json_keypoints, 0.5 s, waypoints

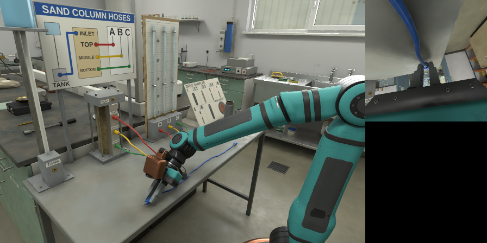R 482 298 845, 2 77 -64, -100 2 0, 14. Base. Camera 26 725 1371, 57 -74 -36, -78 -62 4
{"arm": {"points": [480.3, 205.4, 921.7, 499.4, 297.3, 845.1, 465.1, 298.1, 845.2]}, "base": [0.0, 0.0, 0.000]}

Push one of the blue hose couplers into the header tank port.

{"arm": {"points": [506.9, 324.5, 965.9, 545.0, 409.3, 889.4, 525.5, 415.6, 889.4]}, "base": [-0.1, 0.0, 0.000]}
